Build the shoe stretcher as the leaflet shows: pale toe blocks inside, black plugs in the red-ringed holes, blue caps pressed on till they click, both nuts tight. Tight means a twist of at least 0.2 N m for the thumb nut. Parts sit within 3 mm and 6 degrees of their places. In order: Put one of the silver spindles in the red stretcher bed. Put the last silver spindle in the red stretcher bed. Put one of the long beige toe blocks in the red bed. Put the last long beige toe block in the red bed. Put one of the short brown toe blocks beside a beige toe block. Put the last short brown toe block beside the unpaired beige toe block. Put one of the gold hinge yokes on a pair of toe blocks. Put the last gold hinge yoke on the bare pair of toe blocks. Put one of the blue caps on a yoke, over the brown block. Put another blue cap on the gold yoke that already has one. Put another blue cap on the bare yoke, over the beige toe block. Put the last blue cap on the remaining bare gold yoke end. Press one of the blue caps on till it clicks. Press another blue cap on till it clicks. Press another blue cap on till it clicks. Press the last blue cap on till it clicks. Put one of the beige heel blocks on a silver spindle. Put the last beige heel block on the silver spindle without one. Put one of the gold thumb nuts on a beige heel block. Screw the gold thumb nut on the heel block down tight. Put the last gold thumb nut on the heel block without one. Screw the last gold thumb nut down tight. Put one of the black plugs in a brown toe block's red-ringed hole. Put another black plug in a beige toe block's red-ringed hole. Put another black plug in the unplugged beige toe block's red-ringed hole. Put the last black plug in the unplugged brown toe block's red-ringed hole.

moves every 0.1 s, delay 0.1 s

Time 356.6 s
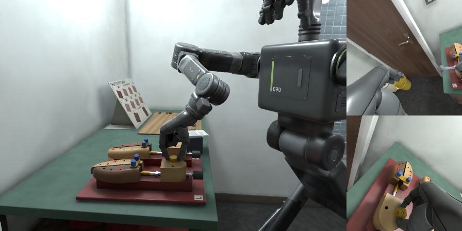C512 R501565404500600500402500521009t515530624i516563625m507544563r490541557l479540552e512493474 L555479365500600500588500548096t515512623i521394624m504394625r487393622l472396602e624466325

R502499501500521500500t507536484i506466483m500501500r500502499l500501499
R502499501500514500500
R502499501500506500500
hold
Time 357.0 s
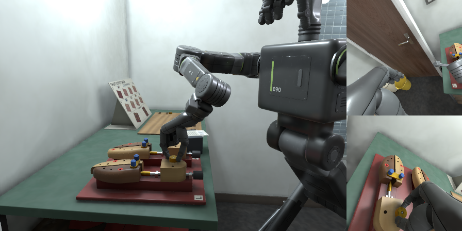C512 R501565404500600500410500544009t518530624i515563625m507545563r490543556l478542551e514495469 L555479365500600500588500548096t515512623i521394624m504394625r487393622l472396602e624466325

hold
Rt502535484
R501499500500503500500
R501499500500510500500
